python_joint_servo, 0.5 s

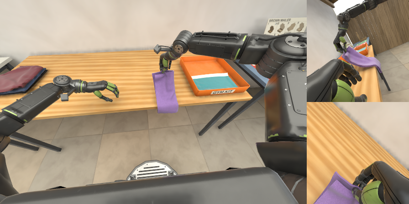R joints 106 31 -110 82 84 -50 45, 618 -111 154, -4 7 -100, 97 23 -2, 0, tips 18 44 122, 21 58 125, 4 55 123, -12 53 122, -27 55 109. L joints 61 55 -68 81 142 -63 -71, 485 182 92, -9 -53 -84, -25 83 -50, 31, tips 15 -24 124, 21 -70 125, 4 -70 125, -13 -70 122, -28 -73 109. Torso joints 364. Base. Head -5 52. Camera 98 -6 526, 61 -6 -79, -9 -100 0
right.servo_j([1.843, 0.536, -1.911, 1.425, 1.461, -0.876, 0.779])
right.gripper.move(0.000)
right.move_thumb(0.018, 0.044, 0.122)
right.move_index(0.021, 0.058, 0.125)
right.move_middle(0.004, 0.055, 0.123)
right.move_ring(-0.012, 0.053, 0.122)
right.move_little(-0.027, 0.055, 0.109)
left.servo_j([1.058, 0.969, -1.180, 1.414, 2.482, -1.092, -1.240])
left.gripper.move(0.031)
left.move_thumb(0.015, -0.024, 0.124)
left.move_index(0.021, -0.070, 0.125)
left.move_middle(0.004, -0.070, 0.125)
left.move_ring(-0.013, -0.070, 0.122)
left.move_little(-0.028, -0.073, 0.109)
torso.move(0.364)
base.move(0.000, 0.000, 0.000)
head.move(-0.089, 0.906)

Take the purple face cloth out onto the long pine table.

right.servo_j([1.767, 0.475, -1.895, 1.276, 1.488, -0.846, 0.687])
right.move_thumb(0.017, 0.055, 0.117)
right.move_index(0.020, 0.048, 0.121)
right.move_middle(0.004, 0.054, 0.123)
right.move_ring(-0.013, 0.053, 0.122)
left.move_index(0.021, -0.069, 0.125)
left.move_middle(0.004, -0.071, 0.125)
left.move_ring(-0.013, -0.071, 0.122)
